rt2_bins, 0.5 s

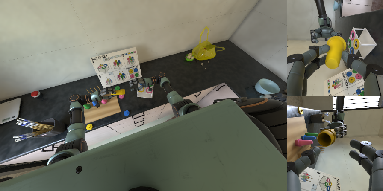R 510 -73 251, 0 100 0, 1 0 100, 55, tips 0 -37 145, 12 35 147, -12 35 147. L 508 62 238, 0 -99 -14, 0 14 -99, 21, tips 0 20 145, 12 -18 146, -12 -18 146. Base. Head -20 61. Camera 116 -22 832, 45 -16 -88, -33 -94 0

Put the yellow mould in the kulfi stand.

0 128 130 127 128 128 128 142 128 128 128 128 128 128 128 128 128 128 116 134 83 128 129 244 128 128 128 128 128 128 128 128 128 128 128 128 128 128
